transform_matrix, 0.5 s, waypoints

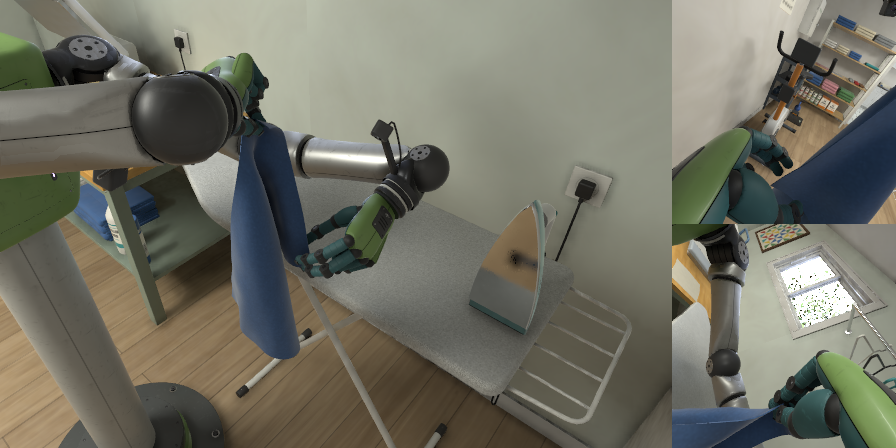R 528 146 1303, 0 67 -74, -76 48 43, 0, tips 14 43 124, 23 48 125, 6 48 125, -10 43 56, -22 42 51. L 586 173 1100, -75 -44 -50, -51 86 1, 36, tips 15 -21 124, 24 -73 125, 6 -72 125, -10 -40 66, -21 -39 60. Camera 915 -253 1590, -43 65 -63, 83 55 0
right matrix: -0.645 -0.765 0.000 0.528 -0.565 0.476 0.674 0.146 -0.515 0.435 -0.739 1.303; gripper: 0.000; thumb: 0.014 0.043 0.124; index: 0.023 0.048 0.125; middle: 0.006 0.048 0.125; ring: -0.010 0.043 0.056; little: -0.022 0.042 0.051
left matrix: -0.423 -0.515 -0.746 0.586 -0.265 0.857 -0.441 0.173 0.867 0.011 -0.499 1.100; gripper: 0.036; thumb: 0.015 -0.021 0.124; index: 0.024 -0.073 0.125; middle: 0.006 -0.072 0.125; ring: -0.010 -0.040 0.066; little: -0.021 -0.039 0.060

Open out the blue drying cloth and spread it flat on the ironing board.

right matrix: -0.644 -0.765 -0.001 0.528 -0.566 0.475 0.674 0.146 -0.515 0.434 -0.739 1.303; thumb: 0.019 0.074 0.108; index: 0.018 0.032 0.117; middle: 0.005 0.034 0.116
left matrix: -0.423 -0.514 -0.746 0.581 -0.264 0.857 -0.441 0.170 0.867 0.011 -0.499 1.097; thumb: 0.015 -0.022 0.125; index: 0.024 -0.072 0.126; middle: 0.006 -0.073 0.126; ring: -0.010 -0.040 0.067; little: -0.021 -0.040 0.060
